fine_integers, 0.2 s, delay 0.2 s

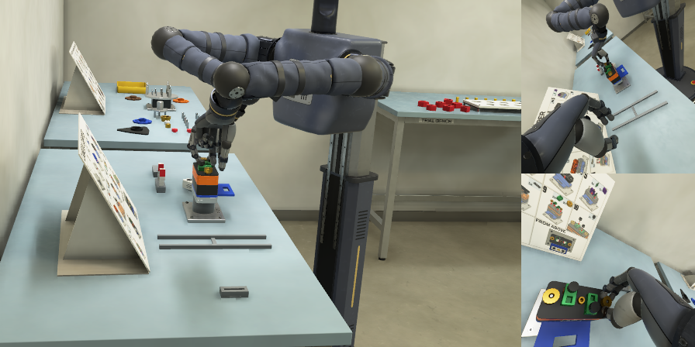R 396 -49 993, 1 0 -100, 65 -76 1, 11, tips 9 33 123, 25 57 125, 5 61 125, -10 41 57, -21 40 52. L 582 292 1088, 0 0 -100, 34 94 0, 26, tips 14 -26 124, 24 -67 125, 6 -67 125, -10 -40 66, -22 -39 60. Base. Camera 1465 1550 1490, -60 -76 -27, -79 60 8
39634,-4906,99287,29434,10823,85,1076,920,3335,12326,2529,5687,12491,493,6136,12494,-988,4123,5730,-2134,4019,5195,58175,29157,108761,5463,30905,-27,2612,1444,-2623,12397,2371,-6739,12518,605,-6732,12502,-1012,-4000,6579,-2161,-3869,5978,0,0,0

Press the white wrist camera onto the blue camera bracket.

39603,-5043,99173,29469,10767,39,1212,994,3104,12343,2490,5863,12480,529,6244,12487,-989,4189,5590,-2128,4098,5136,58164,29078,108771,5464,30908,-16,2628,1426,-2604,12393,2367,-6733,12519,601,-6684,12521,-1017,-3991,6578,-2136,-3873,5985,3,6,-1
